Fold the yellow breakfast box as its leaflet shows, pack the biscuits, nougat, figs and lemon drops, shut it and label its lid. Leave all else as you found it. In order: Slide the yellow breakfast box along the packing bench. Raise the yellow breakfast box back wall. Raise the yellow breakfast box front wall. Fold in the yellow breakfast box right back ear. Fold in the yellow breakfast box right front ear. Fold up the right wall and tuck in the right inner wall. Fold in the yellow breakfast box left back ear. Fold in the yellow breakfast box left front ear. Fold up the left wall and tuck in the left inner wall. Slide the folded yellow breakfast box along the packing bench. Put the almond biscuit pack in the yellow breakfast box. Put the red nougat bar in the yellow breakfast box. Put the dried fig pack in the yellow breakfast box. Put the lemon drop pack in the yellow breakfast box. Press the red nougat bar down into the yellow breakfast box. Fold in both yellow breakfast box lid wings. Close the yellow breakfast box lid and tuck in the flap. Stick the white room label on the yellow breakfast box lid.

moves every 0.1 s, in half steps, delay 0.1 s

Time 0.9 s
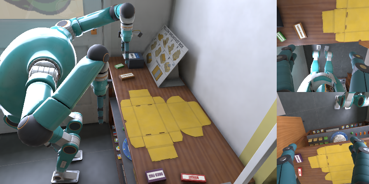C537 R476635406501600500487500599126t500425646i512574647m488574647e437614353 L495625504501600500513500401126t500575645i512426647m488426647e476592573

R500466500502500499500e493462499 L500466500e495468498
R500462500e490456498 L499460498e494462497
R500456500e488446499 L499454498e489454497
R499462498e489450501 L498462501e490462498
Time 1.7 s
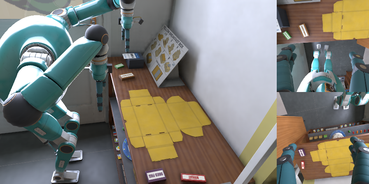C537 R476619406502600500487500599126t500425646i512574647m488574647e433594353 L495609504502600500513500401126t500575645i512426647m488426647e473576571

R498466501e484450499 L499464498e486464494
R498464501e479442499 L499464498e484460495
R500464500e478436500 L498464501502500499500e482458496
R500466500e476434501 L498466501e479460495
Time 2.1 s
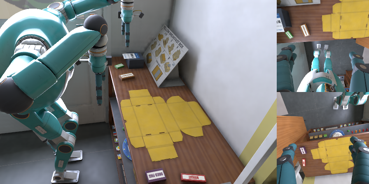C537 R475612406502600500487500599126t500425646i512574647m488574647e430582353 L495601504502600500513500401126t500575645i512426647m488426647e470568571

R498464501e468418503 L500464500e477458494
R500464500e458398510 L500466500e474458493
R500470500e450378521 L501474502e473464491
R502478499501500502500e440340545 L503482501499500503500e469470489
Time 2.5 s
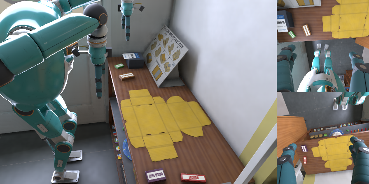C537 R475604406502600500487500599126t500425646i512574647m488574647e423563354 L494594504502600501513500401126t500575645i512426647m488426647e465558569

R504490498501500502500e451354557 L504494500e474480489
R504502500e480424540 L505508502499500503500
R503508501501500502500 L505512502
R504500500
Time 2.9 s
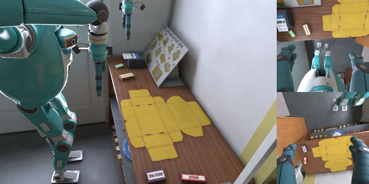C537 R475603406500600500488500599126t500425646i512574647m488574647e414535365 L495594504500600500513500401126t500575645i512426647m488426647e460554567

hold
hold
E503502
E521515
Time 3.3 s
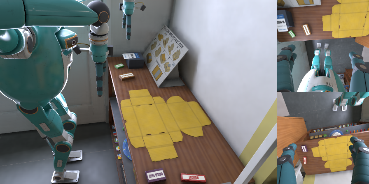C537 R476602406500600500487500599126t500425646i512574647m488574647e414536364 L495593504500600500513500401126t500575645i512426647m488426647e460555567

E551536
E584558
E604572
E606573
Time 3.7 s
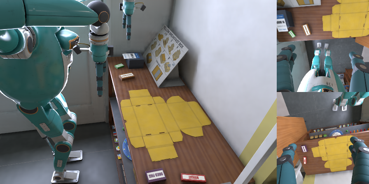C537 R476602406500600500487500599126t500425646i512574647m488574647e414536364 L495593504500600500513500401126t500575645i512426647m488426647e460555567

E588561
E555538
hold
hold
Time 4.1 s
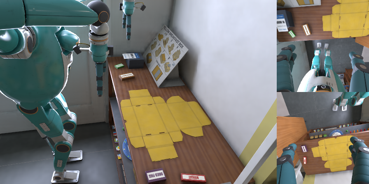C537 R476602406500600500487500599126t500425646i512574647m488574647e414536364 L495593504500600500513500401126t500575645i512426647m488426647e460555567

hold
hold
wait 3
B500498500
B500494501
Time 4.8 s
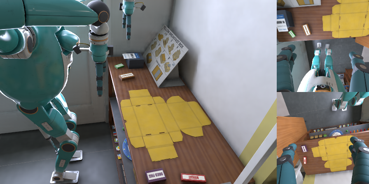C537 R476602406500600500487500599126t500425646i512574647m488574647e414536364 L495593504500600500513500401126t500575645i512426647m488426647e460555567

B500490502
B501485503
B501481504
B501478505
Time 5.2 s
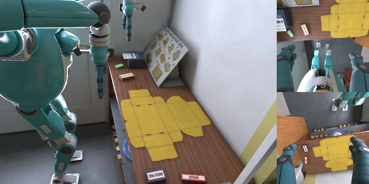C537 R477602402500600500487500599126t500425646i512574647m488574647e416536360 L496593500500600500514500401126t500575645i512426647m488426647e460555563

B501475505
B501472506
B501469506
B502466507
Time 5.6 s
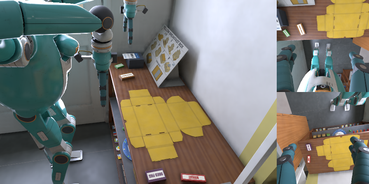C537 R481602392500600500485500599126t500425646i512574647m488574647e420536350 L498593490500600500515500401126t500575645i512426647m488426647e461555554

B502465507
B502464508
B501463508
B501463508
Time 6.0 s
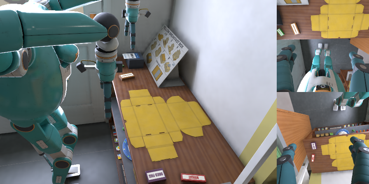C537 R486602378500600500483500599126t500425646i512574647m488574647e425536335 L501593477500600500517500402126t500575645i512426647m488426647e462555540

B502463507
B502464507
B501465507
B501466507
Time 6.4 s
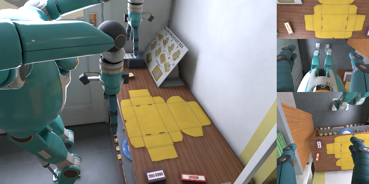C537 R491602364500600500481500598126t500425646i512574647m488574647e432536320 L504593464500600500520500402126t500575645i512426647m488426647e464555526

B501469507
B501472506
B501474505
B501477505
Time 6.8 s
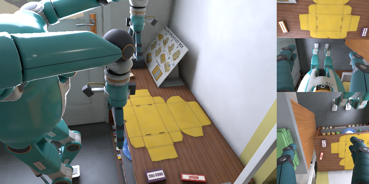C537 R496602353500600501479500598126t500425646i512574647m488574647e437536307 L506593452500600500522500402126t500575645i512426647m488426647e465555513

B501481504
B501485503
B501489502
B500493501
